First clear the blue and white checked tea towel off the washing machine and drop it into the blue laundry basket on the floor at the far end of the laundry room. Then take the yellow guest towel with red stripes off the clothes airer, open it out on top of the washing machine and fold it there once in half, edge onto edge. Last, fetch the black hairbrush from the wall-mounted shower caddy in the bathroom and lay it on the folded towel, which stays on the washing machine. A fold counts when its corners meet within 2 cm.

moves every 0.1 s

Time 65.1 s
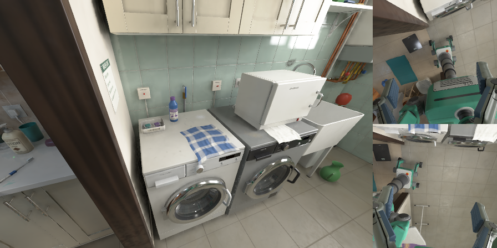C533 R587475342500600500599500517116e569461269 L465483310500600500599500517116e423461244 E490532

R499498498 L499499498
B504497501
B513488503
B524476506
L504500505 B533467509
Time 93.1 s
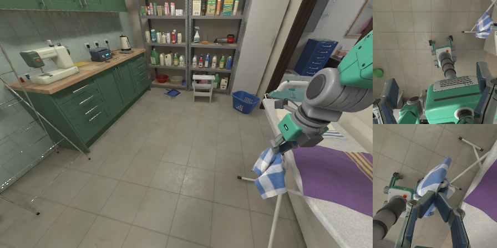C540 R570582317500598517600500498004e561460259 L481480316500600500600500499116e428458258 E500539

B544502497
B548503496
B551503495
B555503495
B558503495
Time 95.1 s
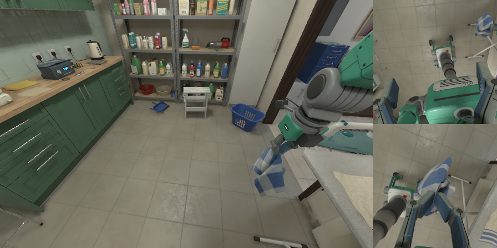C540 R570582316500598517600500498004e561460254 L481480316500600500600500499116e428458254 E500539

B576505494
B574504493
B574504493
B573504494
B570504494
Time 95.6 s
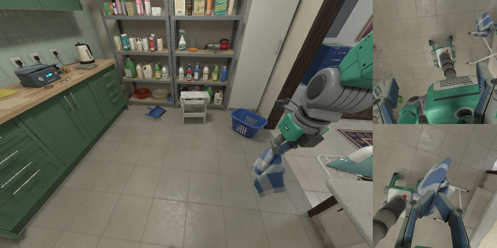C540 R570582316500598517600500498004e561459255 L481480316500600500600500499116e428458254 E500539

B568503494
B566503494
B564504495
B561504495
B559503495
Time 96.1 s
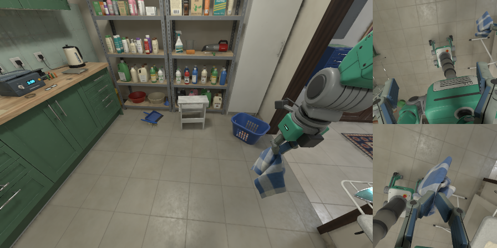C540 R570583316500598517600500498004e561459258 L481480316500600500600500499116e427458258 E500539

B555503495
B552503495
B549503496
B545503496
B541502496
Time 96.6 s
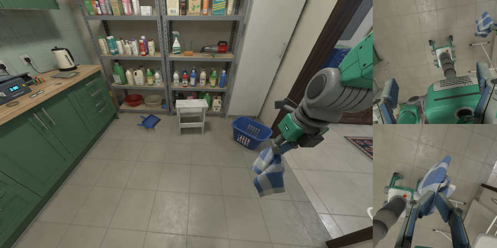C540 R570583316500599517600500498004e561459256 L481480316500600500600500499116e428458255 E500539

B537502497
B534502497
B530502497
B526501498
B521501499
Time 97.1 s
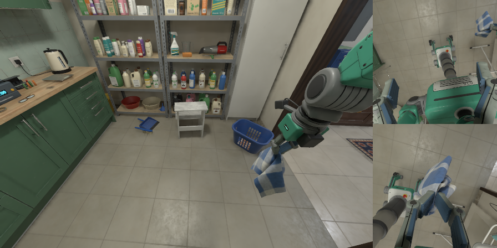C540 R570583316500599517600500498004e561459257 L481480316500600500600500499116e428458256 E500539

B517501499
B512501499
B508501499
hold
B503499499
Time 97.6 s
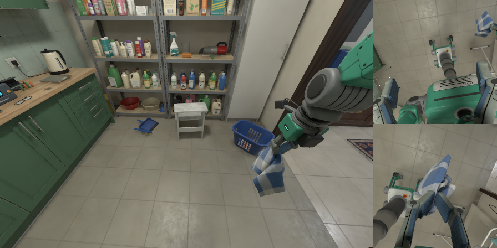C540 R570583316500599517600500498004e561459258 L481480316500600500600500499116e427458257 E500539

B506498499
B511496499
B516495498
B522493497
B527491496
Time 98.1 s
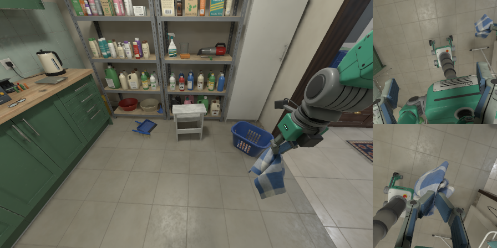C540 R570582317501598517600500498004e562460259 L481480316500600500600500499116e428458258 E500539

B532489495
B536488495
B541486494
B545485494
B549484493
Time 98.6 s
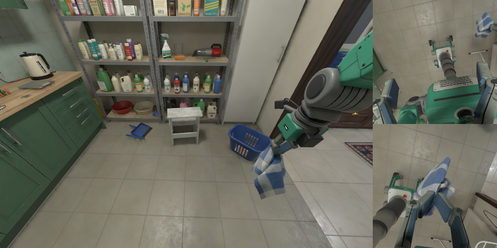C540 R570582317500598517600500498004e561460256 L481480316500600500600500499116e427458256 E500539

B553483492
B556481492
B559480492
B562479491
B565478490
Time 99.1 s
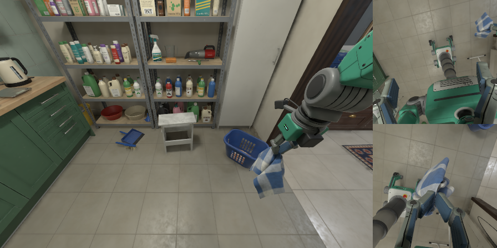C540 R570582317500598517600500498004e560460256 L481480316500600500600500499116e427458255 E500539

B567477490
B569477490
B570477490
B572476490
B572475490
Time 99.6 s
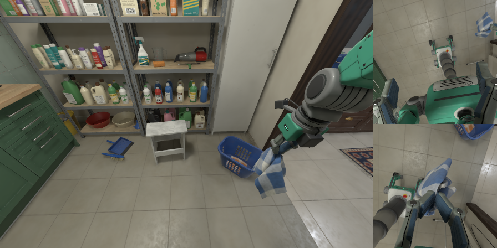C540 R570582316500598517600500498004e560460255 L481480316500600500600500499116e426458254 E500539

B572475490
B572476490
B571476490
B570476489
B570476490
